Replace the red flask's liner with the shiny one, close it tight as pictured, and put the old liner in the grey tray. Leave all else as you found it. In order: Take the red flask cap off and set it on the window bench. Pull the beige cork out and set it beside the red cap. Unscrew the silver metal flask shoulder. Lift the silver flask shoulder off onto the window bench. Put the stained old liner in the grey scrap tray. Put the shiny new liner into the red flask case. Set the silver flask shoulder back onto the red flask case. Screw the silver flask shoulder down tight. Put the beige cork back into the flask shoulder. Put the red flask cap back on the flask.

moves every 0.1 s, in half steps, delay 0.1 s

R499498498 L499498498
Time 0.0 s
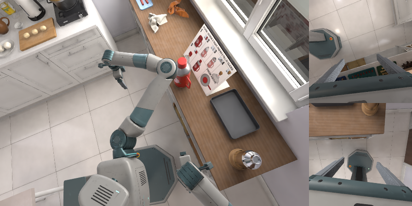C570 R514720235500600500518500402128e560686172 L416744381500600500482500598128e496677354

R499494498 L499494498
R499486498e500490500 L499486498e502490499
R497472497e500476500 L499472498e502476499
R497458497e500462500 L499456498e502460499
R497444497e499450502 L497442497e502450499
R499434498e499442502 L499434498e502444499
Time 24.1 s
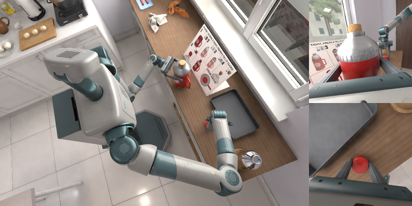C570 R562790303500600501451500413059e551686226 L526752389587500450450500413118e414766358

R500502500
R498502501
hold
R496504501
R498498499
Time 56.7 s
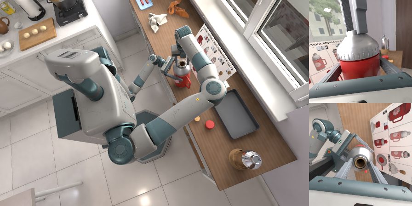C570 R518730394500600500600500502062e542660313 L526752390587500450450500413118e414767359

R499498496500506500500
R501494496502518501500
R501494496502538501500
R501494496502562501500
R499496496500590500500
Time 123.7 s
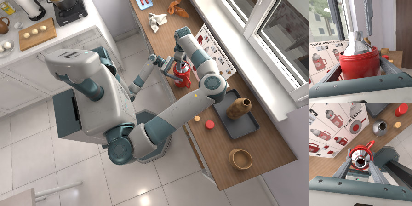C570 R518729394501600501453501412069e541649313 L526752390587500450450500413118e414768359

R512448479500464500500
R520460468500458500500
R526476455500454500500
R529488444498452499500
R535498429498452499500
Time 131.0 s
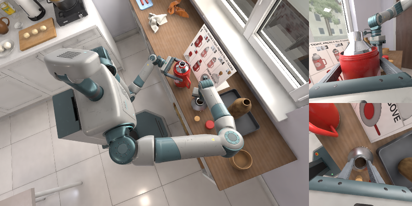C570 R548773343500600500596500471052e557678263 L526752390587500450450500413118e414767359

R496408501498494499500
R497404503500494500500
R496404505500494500500
R496402507500494500500
R493402508499494502500
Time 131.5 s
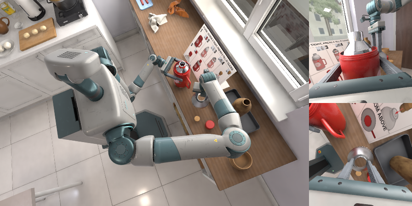C570 R548754344500600500597500475052e558665262 L526752390587500450450500413118e414767359

R490404512500494500500
R485408514500494500500
R483410516500492500500
R482412518500492500500e495444517
R481414524500492500500
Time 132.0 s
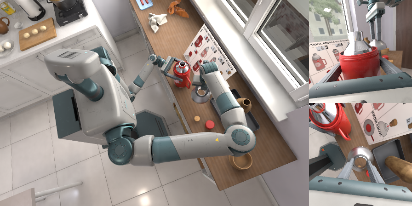C570 R545735347500600500598500479052e558654264 L526752390587500450450500413118e414767359

R474414532500492500500
R469412543500490500500
R464412552500490500500
R458420559500490500500
R454428564500490500500
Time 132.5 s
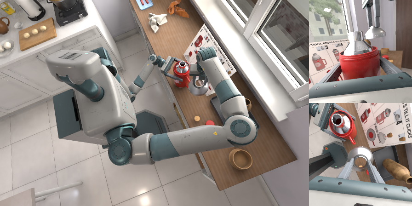C570 R539717356500600500599500486052e555644273 L526752390587500450450500413118e414768359

R455446570500490500500
R456462573500490500500
R455482576500490500500e475488584
R452490580500492500500
R447496589500492500500
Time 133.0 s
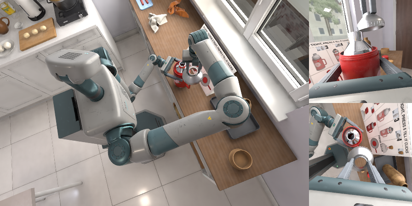C570 R530710371500600499600500493052e551639290 L526752390587500450450500413118e414767359

R445498594502492501500
R448498593502490501500
R454502585502492499500
R463508564502492499500
R474518545
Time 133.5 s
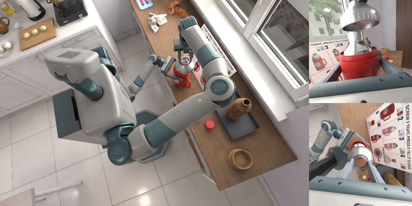C570 R521711390500600499600500499052e543640308 L526752390587500450450500413118e414767358

R484538525
R494556513500498500500
R496560507
R495552503
R494532500
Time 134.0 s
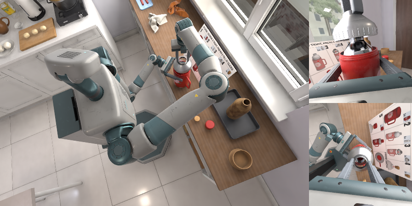C570 R519721394500600499600500501052e541647313 L526752390587500450450500413118e414767359

hold
hold
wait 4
R499498496
hold
hold
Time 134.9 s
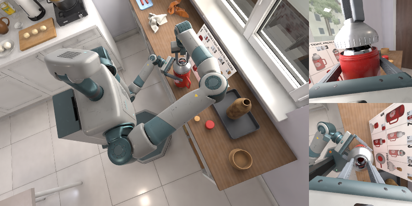C570 R518723394500600499600500501052e541648313 L526752390587500450450500413118e414767359

R499498496
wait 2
R499498498
R496500499502500501500
R496504501
R496504501
R496506499
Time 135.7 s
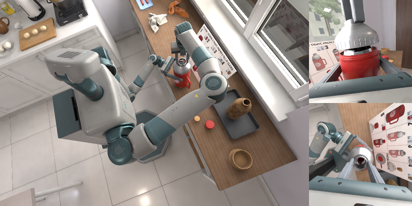C570 R518724394500600500600500501052e541649313 L526752390587500450450500413118e414767359

R497506497
R497506497
R499506498
R499504498
R499504498
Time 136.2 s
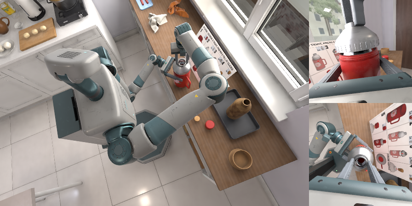C570 R518725394500600500600500501052e541650313 L526752390587500450450500413118e414767359

R499502498
R499502498
R498502499
R499502498
R499502498
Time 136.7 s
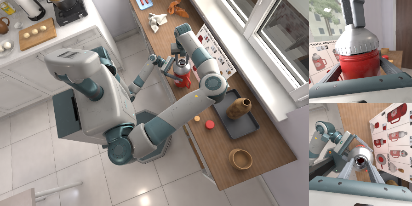C570 R518726394500600500600500501052e541650313 L526752390587500450450500413118e414767359

R499502496
R499502498
hold
R498500499
R497502497
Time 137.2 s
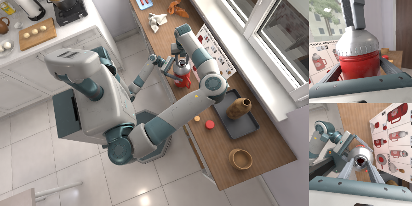C570 R518727394500600500600500501052e541651313 L526752390587500450450500413118e414767359

hold
Re500498500
R499500498
hold
R498500499
